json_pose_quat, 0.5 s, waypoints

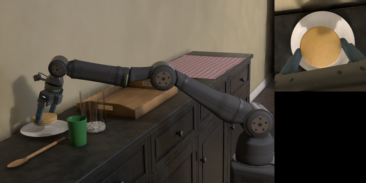R 768 398 69, 37 7 -93, 17 -99 0, 98. Camera -360 1666 604, 47 -85 -26, -88 -47 -4
{"arm": {"position": [0.768, 0.398, 0.069], "rotation": [0.018, -0.978, -0.084, -0.190], "gripper": 0.098}}

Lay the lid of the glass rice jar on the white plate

{"arm": {"position": [0.769, 0.398, 0.056], "rotation": [0.017, -0.978, -0.086, -0.190], "gripper": 0.085}}
